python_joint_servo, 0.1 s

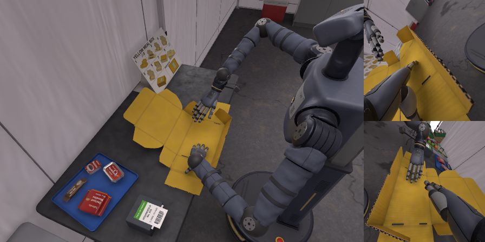R joints 94 42 -124 107 86 -23 -4, 477 -99 851, 0 0 -100, 39 92 0, 30, tips 55 104 74, 27 145 95, 4 153 101, -18 145 98, -40 122 85. L joints 18 41 -38 99 71 -59 -69, 456 164 748, 24 -1 -97, 1 100 -1, 96, tips -16 28 105, 29 -144 96, 5 -153 102, -18 -143 100, -34 -118 92. Torso joints 700. Base. Camera 260 770 1759, 28 -62 -73, -92 -38 -3
right.servo_j([1.634, 0.735, -2.158, 1.861, 1.502, -0.397, -0.065])
right.gripper.move(0.030)
right.move_thumb(0.055, 0.104, 0.074)
right.move_index(0.027, 0.145, 0.095)
right.move_middle(0.004, 0.153, 0.101)
right.move_ring(-0.018, 0.145, 0.098)
right.move_little(-0.040, 0.122, 0.085)
left.servo_j([0.315, 0.718, -0.663, 1.731, 1.240, -1.034, -1.208])
left.gripper.move(0.096)
left.move_thumb(-0.016, 0.028, 0.105)
left.move_index(0.029, -0.144, 0.096)
left.move_middle(0.005, -0.153, 0.102)
left.move_ring(-0.018, -0.143, 0.100)
left.move_little(-0.034, -0.118, 0.092)
torso.move(0.700)
base.move(0.000, 0.000, 0.000)

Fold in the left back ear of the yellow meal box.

right.servo_j([1.550, 0.655, -2.099, 1.821, 1.261, -0.420, 0.218])
right.move_middle(0.004, 0.154, 0.101)
right.move_ring(-0.018, 0.144, 0.097)
left.servo_j([0.323, 0.703, -0.687, 1.705, 1.195, -1.056, -1.185])
left.move_thumb(-0.011, 0.021, 0.113)
left.move_index(0.031, -0.135, 0.105)
left.move_middle(0.009, -0.144, 0.112)
left.move_ring(-0.018, -0.143, 0.099)
torso.move(0.695)
